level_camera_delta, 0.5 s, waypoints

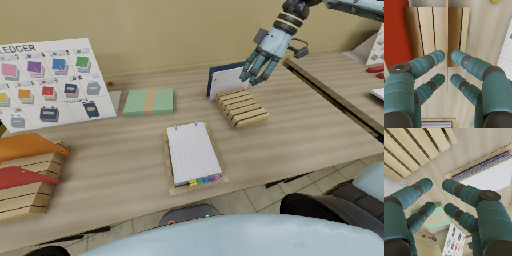R 184 239 367, -32 94 -13, -16 -19 -97, 12, tips 18 -27 131, 19 1 127, -19 2 127, -19 -26 132. L -537 266 176, 0 100 0, -22 0 98, 6, tips 18 11 131, 19 -11 131, -19 -12 131, -19 11 131. Base. Camera 446, 0 80 59, 100 0 0

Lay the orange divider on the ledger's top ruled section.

R506511634554453474501t500500500i500500501m500500500r500500500 L500500500500500500501t500500500i500500500m500500499r500500500 B500500500
